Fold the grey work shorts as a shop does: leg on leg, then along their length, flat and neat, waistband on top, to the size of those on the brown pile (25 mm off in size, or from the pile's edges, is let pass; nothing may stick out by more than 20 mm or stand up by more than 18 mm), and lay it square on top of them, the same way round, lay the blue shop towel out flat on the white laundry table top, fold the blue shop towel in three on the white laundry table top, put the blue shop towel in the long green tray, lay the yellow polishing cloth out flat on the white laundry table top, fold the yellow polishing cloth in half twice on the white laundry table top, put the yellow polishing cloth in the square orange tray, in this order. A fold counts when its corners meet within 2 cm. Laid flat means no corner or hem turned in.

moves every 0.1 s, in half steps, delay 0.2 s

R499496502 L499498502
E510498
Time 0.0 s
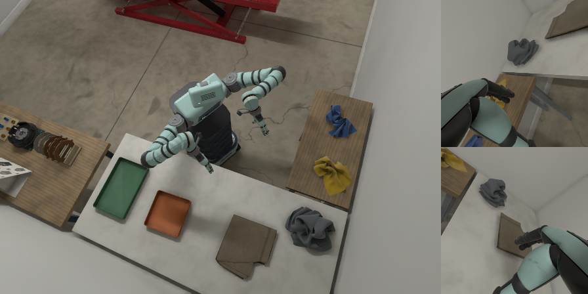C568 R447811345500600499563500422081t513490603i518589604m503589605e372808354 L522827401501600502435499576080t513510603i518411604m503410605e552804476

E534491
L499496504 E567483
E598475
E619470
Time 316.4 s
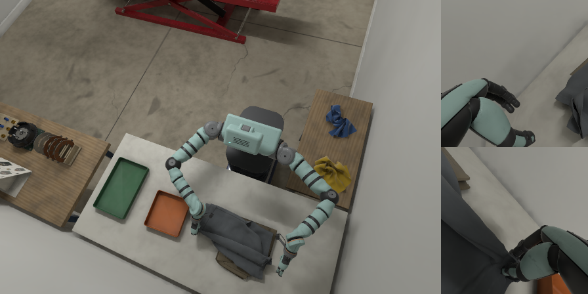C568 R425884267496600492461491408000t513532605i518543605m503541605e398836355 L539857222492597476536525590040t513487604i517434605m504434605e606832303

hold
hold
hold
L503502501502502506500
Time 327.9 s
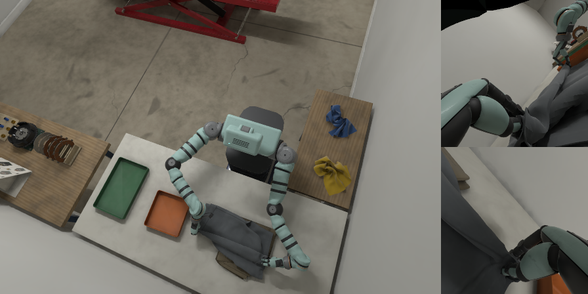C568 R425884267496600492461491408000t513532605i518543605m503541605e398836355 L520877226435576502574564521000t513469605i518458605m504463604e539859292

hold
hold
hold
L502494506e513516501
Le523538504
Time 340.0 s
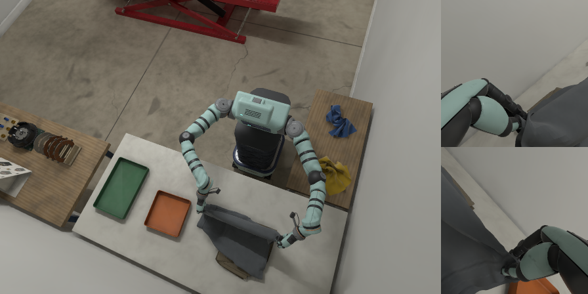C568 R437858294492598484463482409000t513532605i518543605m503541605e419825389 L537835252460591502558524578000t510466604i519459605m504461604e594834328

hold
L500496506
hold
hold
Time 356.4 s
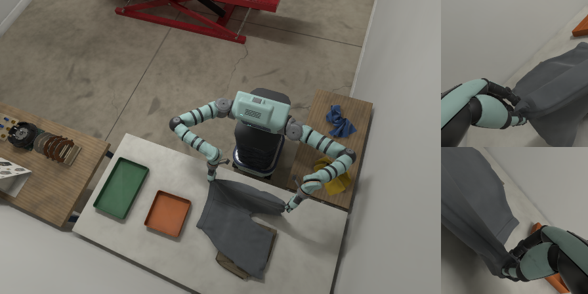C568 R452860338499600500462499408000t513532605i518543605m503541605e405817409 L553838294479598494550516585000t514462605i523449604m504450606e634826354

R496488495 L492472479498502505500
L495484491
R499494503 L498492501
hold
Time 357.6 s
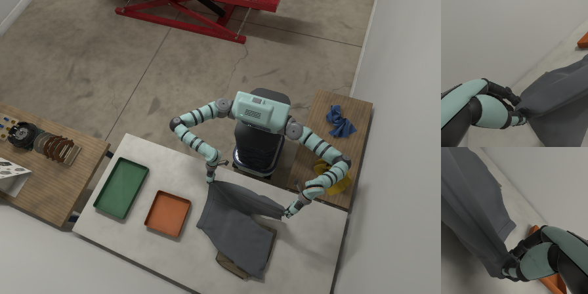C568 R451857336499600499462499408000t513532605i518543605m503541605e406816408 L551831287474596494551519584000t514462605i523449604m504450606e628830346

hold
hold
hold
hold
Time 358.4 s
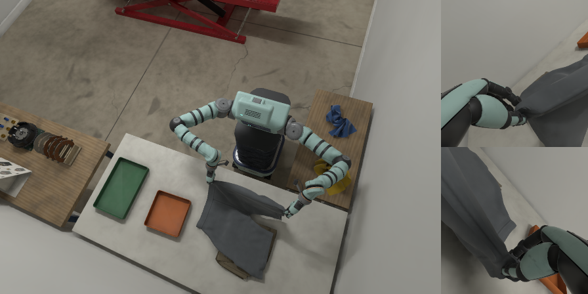C568 R451857336499600499462499408000t513532605i518543605m503541605e406816408 L551831287474596494551519584000t514462605i523449604m504450606e628830346

B517500500
B530500500
B540500500
B547499499
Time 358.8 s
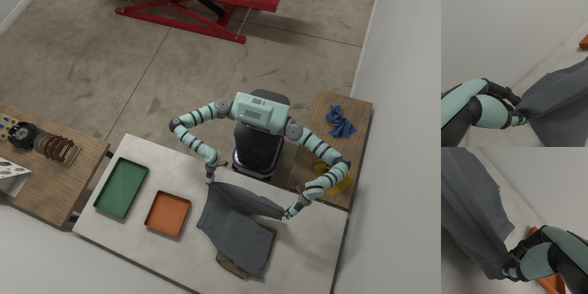C568 R450856332498600499462498408000t513532605i518543605m503541605e405817405 L550830284474596493551520584000t514462605i523449604m504450606e626830343

B551499499
B551500500
B546500500
B539500500
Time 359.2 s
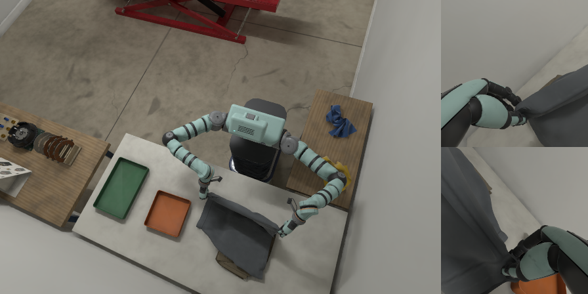C568 R440858311499600500461499408000t513532605i518543605m503541605e397817387 L540831262474596494552519584000t514462605i523449604m504450606e618830324

B529500500
B517500500
hold
hold
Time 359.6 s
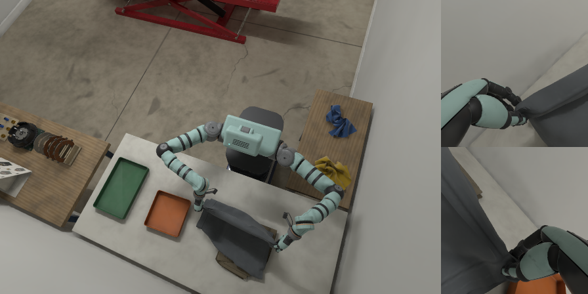C568 R435858297499600500461499408000t513532605i518543605m503541605e390816371 L535831248474596494552519584000t514462605i523449604m504450606e612829309

hold
hold
hold
hold
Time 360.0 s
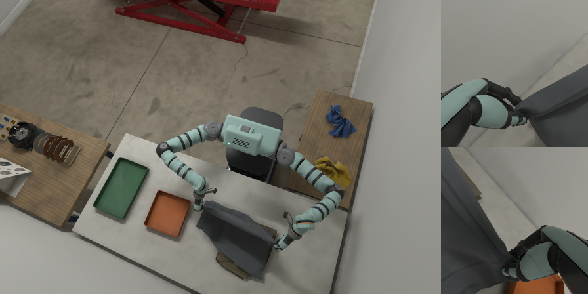C568 R435857297499600499462499408000t513532605i518543605m503541605e390816370 L535830249474596494551520583000t514462605i523449604m504450606e612829307

hold
hold
L500496504
hold
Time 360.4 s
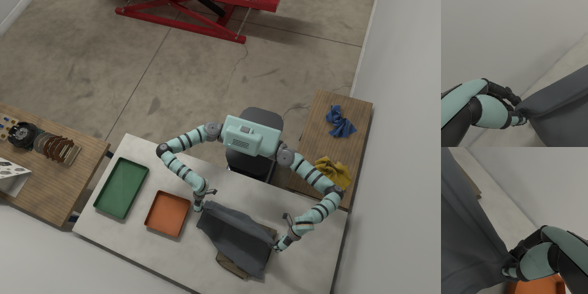C568 R435857297499600499462499408000t513532605i518543605m503541605e390816369 L535831248474596494552519584000t514462605i523449604m504450606e612830307

hold
hold
hold
hold
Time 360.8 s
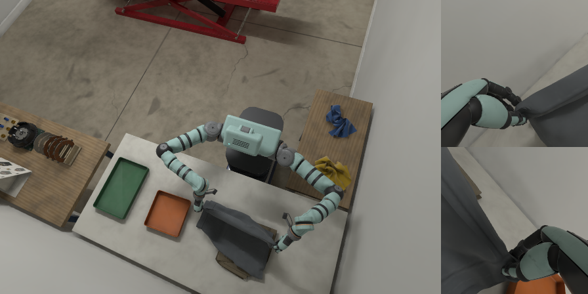C568 R435857297499600500462499408000t513532605i518543605m503541605e390817369 L534831248474596494552519584000t514462605i523449604m504450606e611830307

hold
R499498503
L501498504
R501500502 L502506510
R501504502 L503514518499500498500
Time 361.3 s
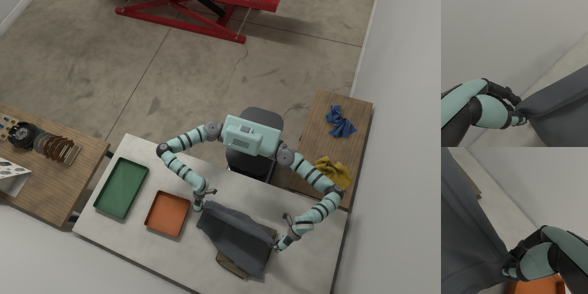C568 R435857297499600499461499408000t513532605i518543605m503541605e390817369 L535831248474596494552519584000t514462605i523449604m504450606e612830307

R498506501 L505524524
R498508501 L505530524497500499500
R499510498 L503532518497500497500
R499512496 L502528510499500496500
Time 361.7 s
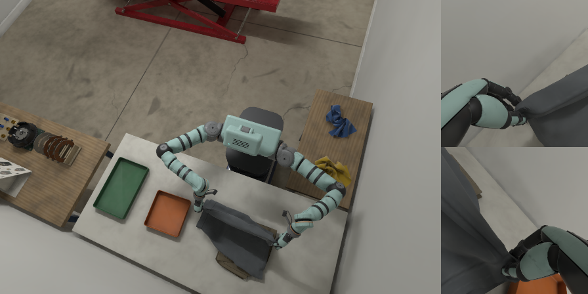C568 R435859296499600499461499408000t513532605i518543605m503541605e390817369 L535836251475597493552519583000t514462605i523449604m504450606e615829310

R498512494 L497526497499498496500
R497512493 L492524486
R495514487 L489518476499500496500
R492514484 L485514467
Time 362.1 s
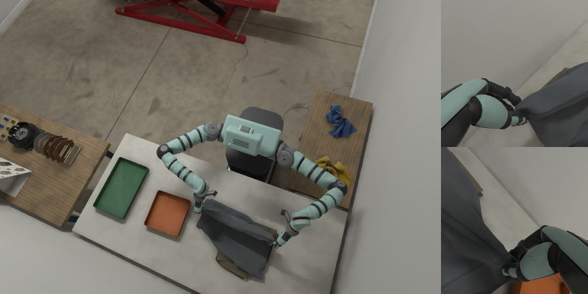C568 R434862295499600500461499408000t513532605i518543605m503541605e390819368 L535843252477597491551520584000t514462605i523449604m504450606e617830313

R489514483 L481516462497500497500
R492514484 L481518462496498495500
R494512485 L483518468
R494510485 L484520474497498497500
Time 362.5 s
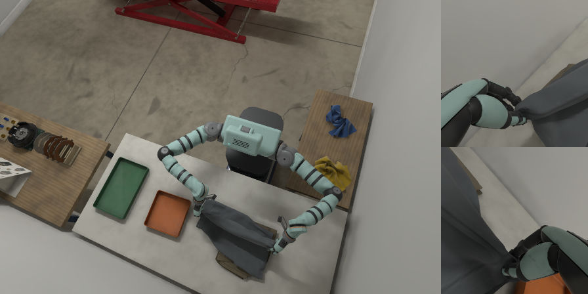C568 R433866291499600500461499408000t513532605i518543605m503541605e390821366 L532848244480597490552519583000t514462605i523449604m504450606e612835307

R495510487 L486520475497496497500
R496512489 L488522475497496497500
R494514490 L488522475497496497500
R494516490 L486524475497496497500
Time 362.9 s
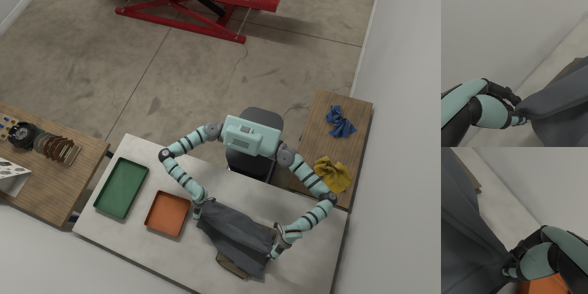C568 R432869287499600500461499408000t513532605i518543605m503541605e391823364 L528853237483598488550519584000t514462605i523449604m504450606e606840302

R494516490 L487526477497498497500
R496512489 L489528478496498495500
R497508493 L492522484
R499506496 L495512491497498499500
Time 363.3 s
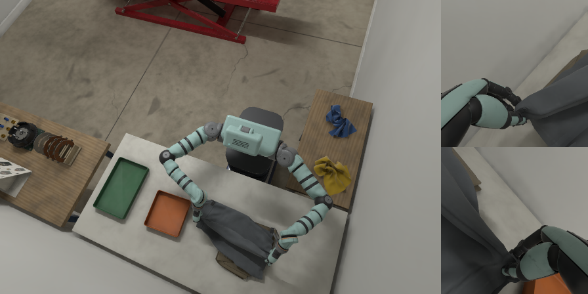C568 R430874284499600500461499408000t513532605i518543605m503541605e392826362 L526860231485598486549519585000t514462605i523449604m504450606e601844298

R500502500 L497504499
L499498503
hold
hold
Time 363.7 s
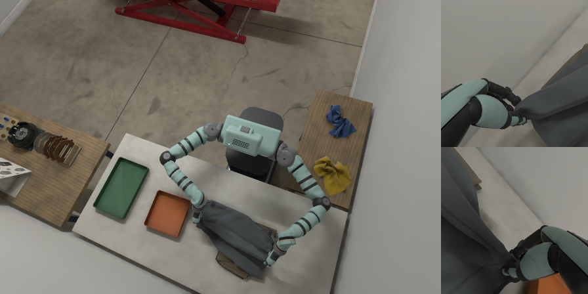C568 R430875283499600500461499408000t513532605i518543605m503541605e392827361 L525863228487598485549520585000t514462605i523449604m504450606e599846297

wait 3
R497500499 L498502494499500498500
R496506495502500499500 L495510487
R496510491504500499500 L491518482501498497500
R496510491504500499500 L491522476500498496500
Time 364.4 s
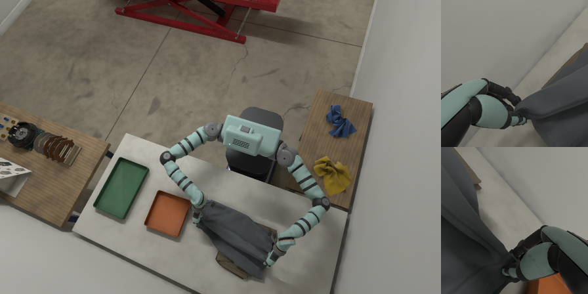C568 R430876282499600500462499408000t513532605i518543605m503541605e392827361 L524864227488598485549519585000t514462605i523449604m504450606e599847297

R496512491 L490522474498500494500
R496514489502500499500 L489522476499500496500
R496514491504500499500 L489524478499498496500
R496514491504500499500 L489524478500498496500
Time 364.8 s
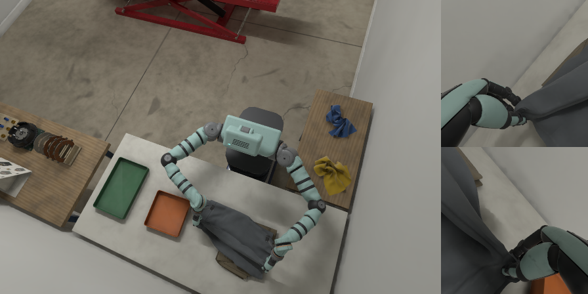C568 R429879279500600502462502408000t513532605i518543605m503541605e393829359 L522870221491598485549517585000t514462605i523449604m504450606e593850294

R496516491503500497500 L491526482500500496500
R496516491503500497500 L492528486501500497500
R496516491504500499500 L494528485
R497516493504500499500 L494528485501500497500
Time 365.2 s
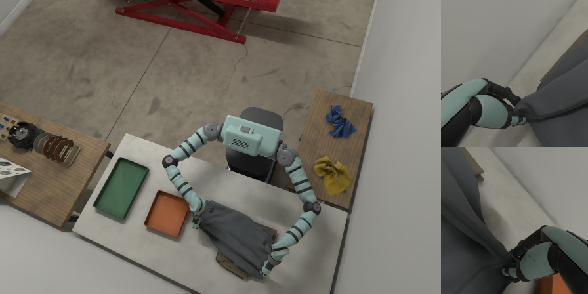C568 R428883277502600506462506408000t513532605i518543605m503541605e395832357 L520876216494599486549515586000t514462605i523449604m504450606e588852292

R496514495504500499500 L495522491
R497510497 L496512495502500499500
L499506498
R499498503500500500500
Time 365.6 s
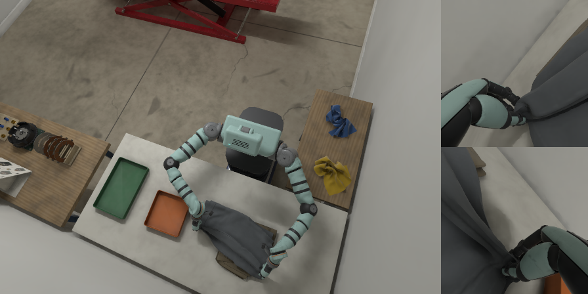C568 R427887275503600509462509408000t513532605i518543605m503541605e396834355 L519882213495599488549513586000t514462605i523449604m504450606e584855291

hold
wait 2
Rt504534481i498479489m502490494 Lt503468482i494516493m500512494
Rt502520490i499491495m501500498 Lt501485492i495507497m500503497
Rt500497498i500509500m501512500 Lt499512499i497494500m500490499
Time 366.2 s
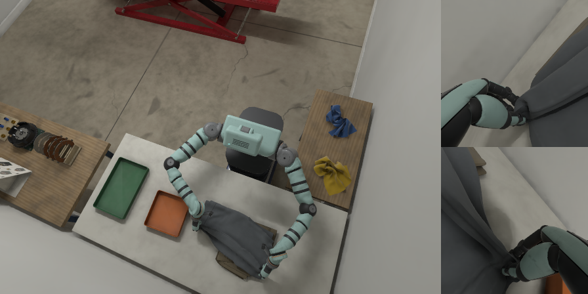C568 R427888275503600509462509408000t513532605i518543605m503541605e396834355 L519883213495599488549513586000t514462605i523449604m504450606e583855291

Rt500486499i500518500m501519501 Lt500524500i498486501m500487500
Rt500483500i500517500m501518501 Lt500527500i499485501m500485500
Ri500511500m500510501 Lt500518500m500491500
Rt500495500i500503500m500503500 Lt500507500i500497500m500496500
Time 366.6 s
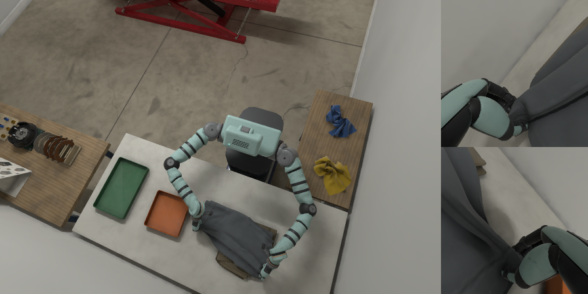C568 R427888275503600509462509408017t513526604i518555605m503555605e396834355 L519883213495599488549513586024t513476605i518439605m503440605e583855291

Lt500502500
Ri500499500 Li500501500
hold
Lm500501500
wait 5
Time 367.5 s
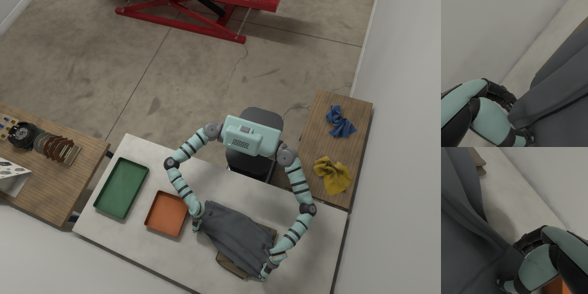C568 R427888275503600509462509408031t513517604i518561605m503561605e396834355 L519883213495599488549513586040t513487604i518434605m503435605e583855291

R496496489496500501500
R490492474493500503500
R488490468489500504500
R488486468485500506500
R494480479487500505500
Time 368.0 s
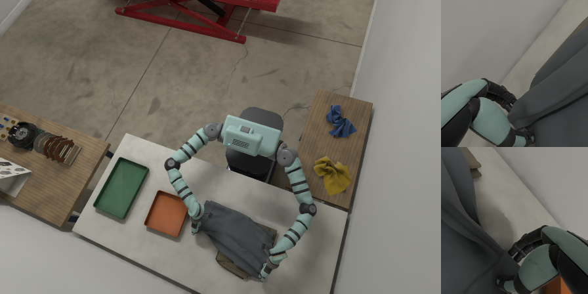C568 R426887270501600506462506408031t513517604i518561605m503561605e397835354 L519883213495599488549513586040t513487604i518434605m503435605e583855291

R502472489487500505500
R510462494487500505500
R515454494489500504500
R516456496493500503500
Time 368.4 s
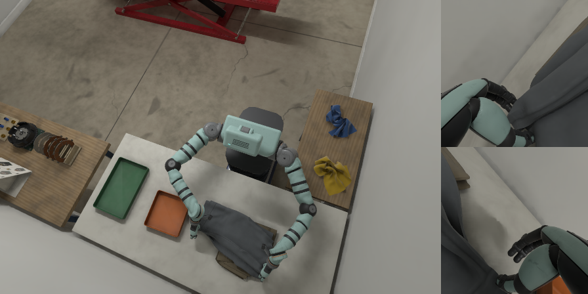C568 R425883265497600496462495408031t513517604i518561605m503561605e398834353 L519883213495599488549513586040t513487604i518434605m503435605e583855291

R514466497494500502500
R506480500
Lt501500500
hold
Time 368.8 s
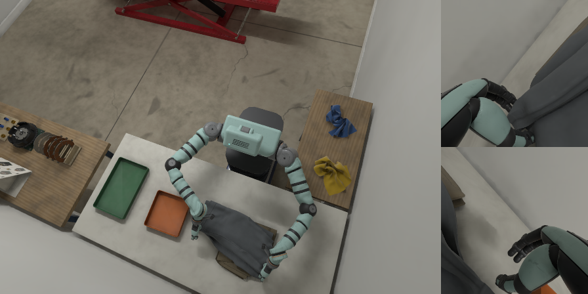C568 R428875264495599490462489408031t513517604i518561605m503561605e399830352 L519883213495599488549513586040t513487604i518434605m503435605e583855291

hold
R515488505496500501500t500504500i500495500m500495500
R531478507493500503500
R547474510490500502500t500504500i500495500m500495500
R558474512491500504500t500504500i500495500m500495500e519496484
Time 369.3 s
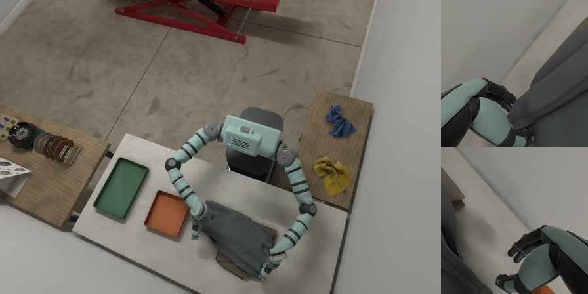C568 R429874264494599489462488408029t513518604i518560605m503560605e400829352 L519883213495599488549513586040t513487604i518434605m503435605e583855291

R566474511489500504500i500495500m500495500
R568478508489500504500t500503500i500495500m500495500e536472477
R567486506489500504500t500503500i500495500m500495500e544458476
R569492505489500504500t500504500i500495500m500495500e549460477 L500496504
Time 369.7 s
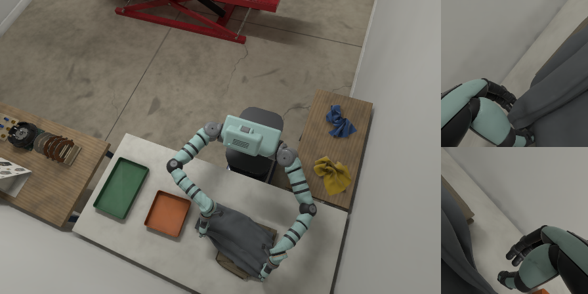C568 R442869265491598481462479410017t513523604i518553605m503553605e404827349 L519883213495599488549513586040t513487604i518434605m503435605e583855291

R566496504489500504500i500494500m500494500e554464475 Lt500500501
R563498503489500504500t499504500i500494500m500494500e558466478
R563502503491500504500t499504500i500494499e564470477
R563504501491500504500t500504500i500496499e569470479 Lt501501500
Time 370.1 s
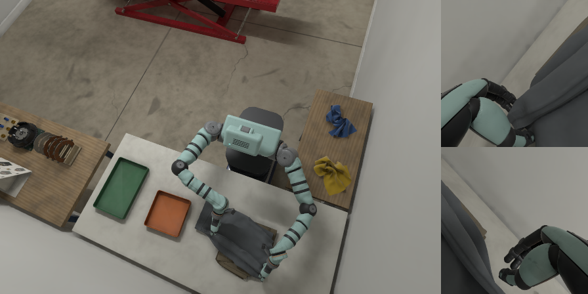C568 R457867265488595473463470412008t513527604i518547606m503547606e414817344 L519883213495599488549513586040t513487605i518434605m503435605e583856291

R549508500493500503500t500504500e559486481
R533504498494500502500t500504500e543488490
R517502500t500505500
Rt500505500m500499500
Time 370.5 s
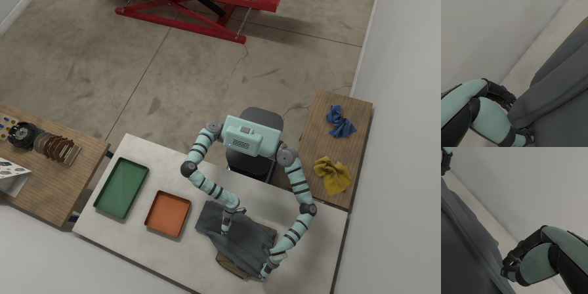C568 R470869265485593466464463414000t513531604i518542605m503542606e428810340 L519883213495599488549513586040t513487605i518434605m503435605e583856291

Rt501508497i499495498m500497498 Lt500501499
Rt502519491i498486494m501493496
Rt504529483i497479489m501490494
R501500502t505530482i497478488m501490494
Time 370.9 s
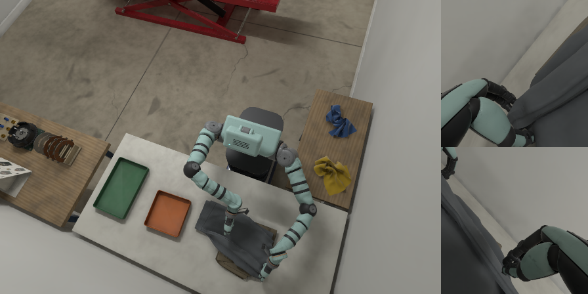C568 R472870264484592465465462415000t512535605i518543605m503542605e431809339 L519883213495599488549513586040t513487605i518434605m503435605e583856291

R504512499497496499500e509506495 L497494503t501500500
R507524495497494499500e517504493 L495490504498500501500
R513534495498492501500e522512489 L493488503496500501500
R515536494498490501500m502491495e519518488 L493488503496500501500
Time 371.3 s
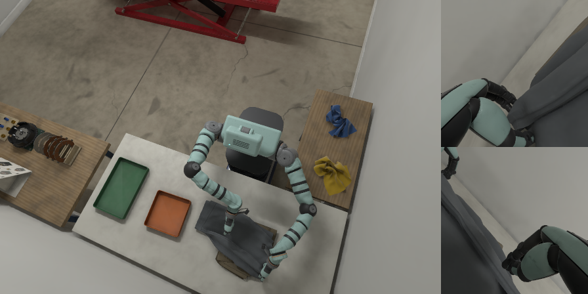C568 R472871264485592464465461414000t511541602i518537604m502540604e432809339 L519883213495599488549513586040t512487604i518434605m503435605e583856291

R509530495498490501500 L494490502496500501500
R501520491498490501500 L494490500496500501500
R494512485497490499500 L493494498497500503500
R488504475496490500500 L493496492495500504500
